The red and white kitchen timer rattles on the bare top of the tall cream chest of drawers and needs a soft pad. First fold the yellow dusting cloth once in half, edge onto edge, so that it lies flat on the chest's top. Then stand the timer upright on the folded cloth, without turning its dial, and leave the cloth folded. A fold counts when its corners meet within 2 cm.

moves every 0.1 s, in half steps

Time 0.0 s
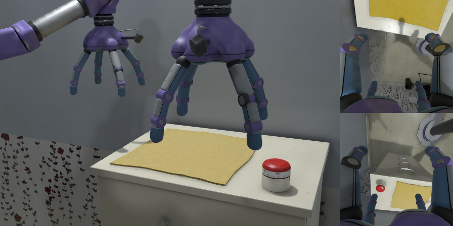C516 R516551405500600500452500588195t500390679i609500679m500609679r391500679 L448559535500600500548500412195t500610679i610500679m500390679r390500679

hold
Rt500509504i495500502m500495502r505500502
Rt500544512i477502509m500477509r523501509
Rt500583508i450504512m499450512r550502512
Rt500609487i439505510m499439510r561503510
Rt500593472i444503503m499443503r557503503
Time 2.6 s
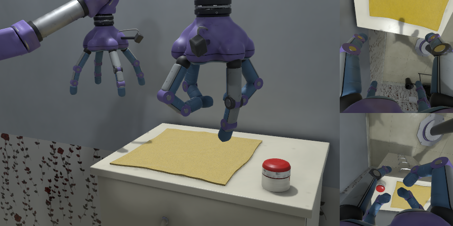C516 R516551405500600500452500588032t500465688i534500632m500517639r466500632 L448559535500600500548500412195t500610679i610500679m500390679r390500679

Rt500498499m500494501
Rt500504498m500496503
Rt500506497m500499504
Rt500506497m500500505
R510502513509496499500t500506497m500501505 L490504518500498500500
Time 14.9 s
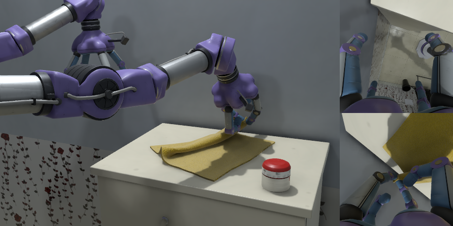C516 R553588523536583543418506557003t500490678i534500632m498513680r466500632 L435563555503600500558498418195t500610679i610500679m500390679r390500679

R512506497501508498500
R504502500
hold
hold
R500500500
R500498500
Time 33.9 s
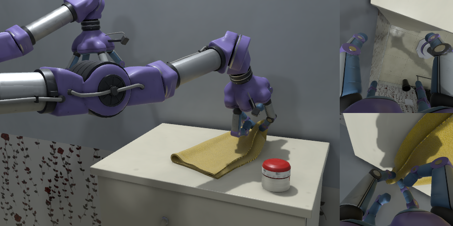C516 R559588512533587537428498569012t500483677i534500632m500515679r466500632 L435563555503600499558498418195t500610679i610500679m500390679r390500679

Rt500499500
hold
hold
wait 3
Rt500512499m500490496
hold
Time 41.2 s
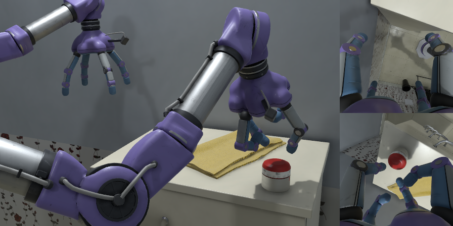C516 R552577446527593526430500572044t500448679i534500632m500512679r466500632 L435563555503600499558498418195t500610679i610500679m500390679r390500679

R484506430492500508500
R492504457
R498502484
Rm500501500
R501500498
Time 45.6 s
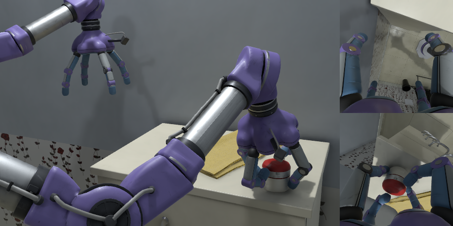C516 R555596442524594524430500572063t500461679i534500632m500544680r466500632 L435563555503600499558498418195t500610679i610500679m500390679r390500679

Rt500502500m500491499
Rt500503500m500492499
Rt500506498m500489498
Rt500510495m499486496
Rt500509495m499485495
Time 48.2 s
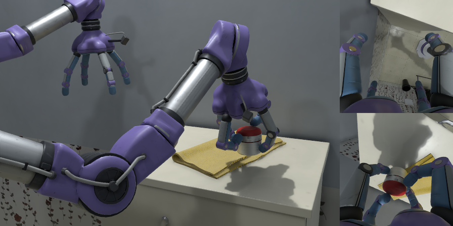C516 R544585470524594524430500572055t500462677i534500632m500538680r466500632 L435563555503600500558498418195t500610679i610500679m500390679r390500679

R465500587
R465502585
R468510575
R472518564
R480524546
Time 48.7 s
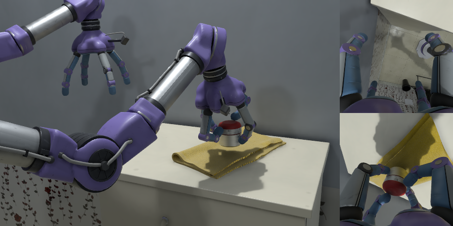C516 R535588490524594523430500572055t500462677i534500632m500538680r466500632 L435563555503600500558498418195t500610679i610500679m500390679r390500679

R487530531
R494530515
R498528506
R497516501
hold
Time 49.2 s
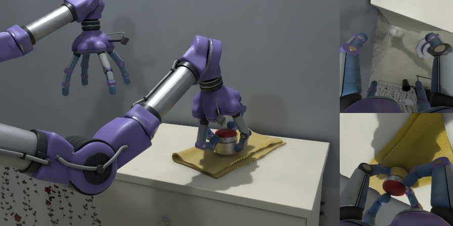C516 R534594493524594524430500572055t500462677i534500632m500538680r466500632 L435563555503600499558498418195t500610679i610500679m500390679r390500679

hold
hold
hold
hold
Rt500487499m500508499
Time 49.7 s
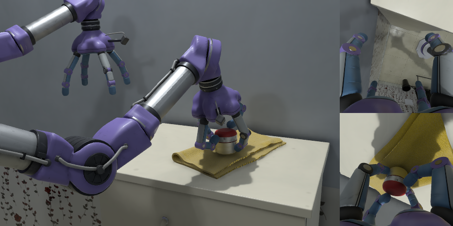C516 R534594493524594524430500572056t500462677i534500632m500538680r466500632 L435563555503600499558498418195t500610679i610500679m500390679r390500679

hold
Rt500487499m500507498
Rt500491498m500509499
Rt500500498m500511500
Rt500504498
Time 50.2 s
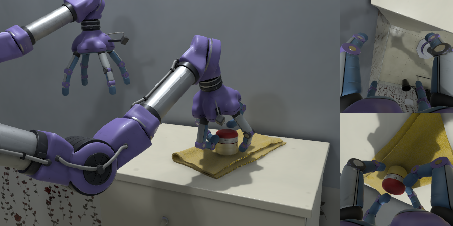C516 R534594493524594524430500572082t500448675i534500632m500551678r466500632 L435563555503600499558498418195t500610679i610500679m500390679r390500679

Rt500503501
Rt500496504
hold
hold
R497484497
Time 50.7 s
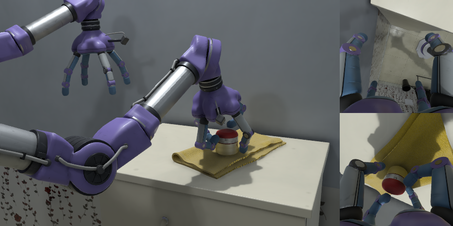C516 R534594493524594524430500572089t500445679i534500632m500554679r466500632 L435563555503600499558498418195t500610679i610500679m500390679r390500679

R492468492
R488454488
R486448487
R485440485
R485436485
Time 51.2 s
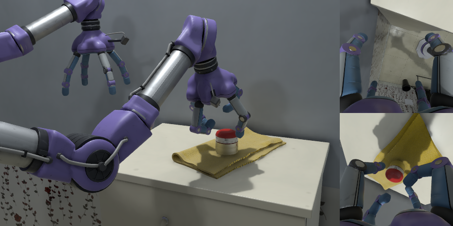C516 R530580489525594524430500572089t500445679i534500632m500554679r466500632 L435563555503600499558498418195t500610679i610500679m500390679r390500679

R483434484
R483432484
R484430482
R484434482
R490460489
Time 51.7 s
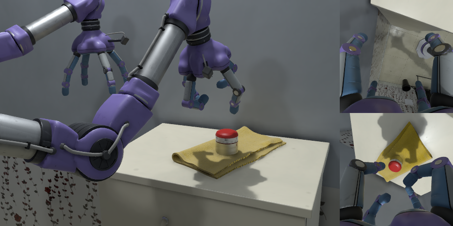C516 R526563485525594524430500572089t500445679i534500632m500554679r466500632 L435563555503600499558498418195t500610679i610500679m500390679r390500679

R497484497
hold
hold
hold
hold
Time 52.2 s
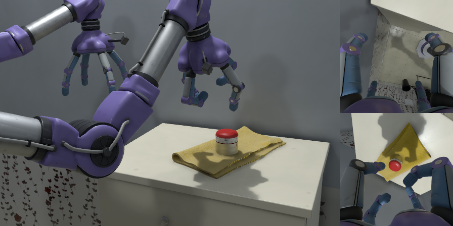C516 R526562485524594524430500572089t500445679i534500632m500554679r466500632 L435563555503600499558498418195t500610679i610500679m500390679r390500679

R500502500
hold
R500502500
hold
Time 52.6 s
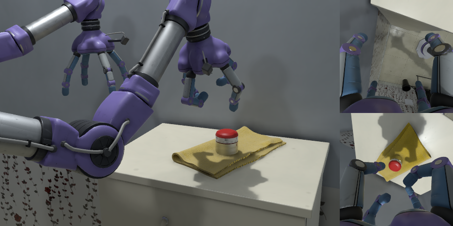C516 R526562485524594524430500572089t500445679i534500632m500554679r466500632 L435563555503600499558498418195t500610679i610500679m500390679r390500679

hold
hold
hold
hold
hold
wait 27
done
